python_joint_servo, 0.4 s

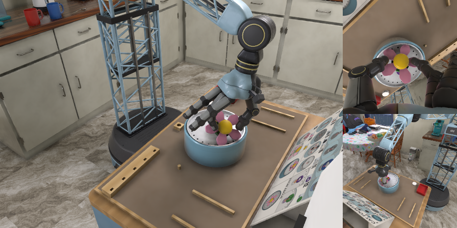R joints 48 89 59 64 95 -71 -43, 813 -362 144, -9 -20 -98, -51 -83 22, 58, tips 0 -42 176, 30 124 157, 0 40 178, -30 124 157. Torso joints 783. Camera 1179 -950 666, -59 57 -58, 71 70 -4
arm.servo_j([0.839, 1.546, 1.023, 1.114, 1.664, -1.232, -0.748])
arm.gripper.move(0.058)
arm.move_thumb(0.000, -0.042, 0.176)
arm.move_index(0.030, 0.124, 0.157)
arm.move_middle(0.000, 0.040, 0.178)
arm.move_ring(-0.030, 0.124, 0.157)
torso.move(0.783)

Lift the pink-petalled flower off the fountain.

arm.servo_j([0.841, 1.545, 1.022, 1.118, 1.664, -1.230, -0.746])
arm.gripper.move(0.045)
arm.move_thumb(0.000, -0.036, 0.175)
arm.move_index(0.030, 0.114, 0.165)
arm.move_middle(0.000, 0.032, 0.177)
arm.move_ring(-0.030, 0.114, 0.165)
